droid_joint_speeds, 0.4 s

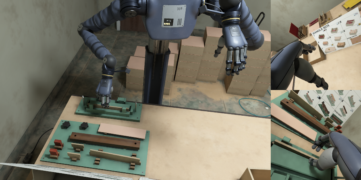R joints -37 48 3 129 7 -59 58, 345 -370 81, 4 0 -100, 93 -36 4, 27, tips 15 26 125, 23 68 126, 6 67 125, -10 40 66, -21 39 60. L joints 78 14 -45 97 41 -115 51, 576 61 463, 0 0 -100, -100 0 0, 96, tips 15 12 123, 21 -106 124, 4 -106 125, -13 -107 122, -28 -104 102. Torso joints 793. Base. Camera 1207 -367 902, -75 13 -65, 14 99 3

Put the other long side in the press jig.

[0.57, 0.12, -0.18, -0.06, 0.29, -0.35, -0.09, 0.72, 0.000, 0.000, 0.000, 0.000, 0.000, 0.000, 0.000, 0.000, 0.000, 0.000, 0.000, 0.000, 0.000, 0.000, 0.000, 0.00, 0.00, 0.00, 0.00, 0.00, 0.00, 0.00, 0.00, 0.000, 0.000, 0.000, 0.000, 0.000, 0.000, 0.000, 0.000, 0.000, 0.000, 0.000, 0.000, 0.000, 0.000, 0.000, 0.000, 0.000, 0.000, 0.000]
